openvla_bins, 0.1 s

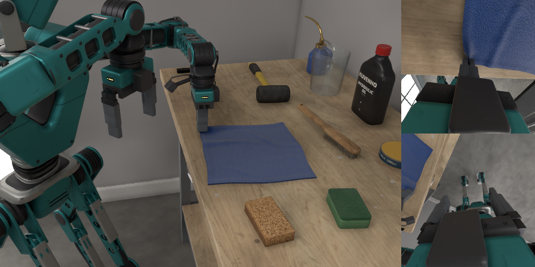R -138 -28 812, -1 85 53, -55 44 -71, 94. L 4 -20 1129, 0 89 46, 15 46 -88, 4. Camera 1486, 1 -85 -53

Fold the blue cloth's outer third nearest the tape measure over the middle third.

128 128 128 128 128 128 255 133 126 119 137 121 125 0
